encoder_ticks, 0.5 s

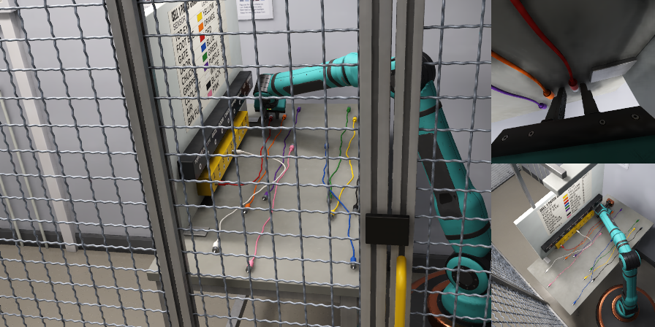R joints 9 19 90 -43 50 80, 902 -244 19, 34 -58 -74, 90 43 8, 27. Camera -253 1452 901, 54 -70 -47, -82 -57 -9
2145,2266,3073,1557,2615,2962,27

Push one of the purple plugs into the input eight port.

2147,2250,3073,1573,2613,2926,27
